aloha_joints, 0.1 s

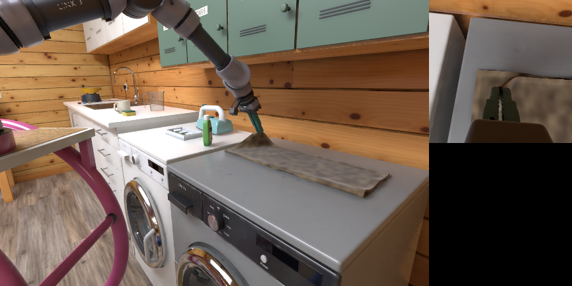R joints -44 62 -3 68 5 22 -17, 845 481 79, 36 36 -86, 71 -70 0, 4. Camera 792 -479 284, -13 96 -26, 99 13 -3
[-0.764, 1.084, -0.050, 1.191, 0.090, 0.383, -0.294, 0.05]

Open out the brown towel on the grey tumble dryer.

[-0.781, 0.990, -0.074, 1.319, 0.134, 0.375, -0.214, 0.06]
